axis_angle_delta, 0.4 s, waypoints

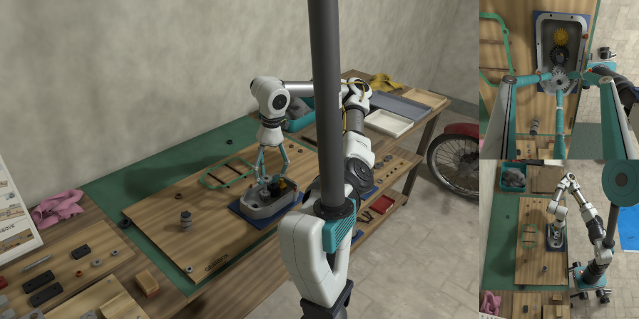R 361 -220 134, -1 1 -100, -82 57 1, 37, tips 0 -24 199, 22 14 199, -22 14 199. Base. Camera -138 632 872, 48 -67 -56, -80 -60 3

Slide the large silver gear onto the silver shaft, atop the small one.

position: 0.0 -0.2 -0.6; rotation: -0.90 -0.41 -0.14 0.2; gripper: 2.2; thumb: 0.0 1.9 -0.6; index: -2.5 -1.6 -0.9; middle: 2.4 -1.5 -0.9
base: 0.0 0.0 0.0
